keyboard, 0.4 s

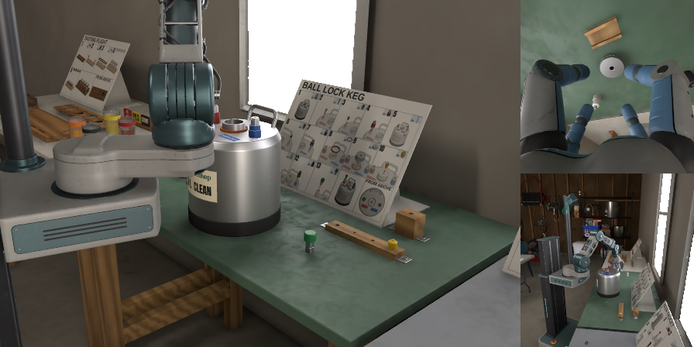R -189 421 1488, -3 96 27, -89 -15 43, 76, tips 0 -47 157, 47 0 158, 0 47 157, -47 0 157. Base. Camera 554, 0 34 94, 100 -1 0

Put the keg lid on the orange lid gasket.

> a9 f57 w18 k14 q7 l2
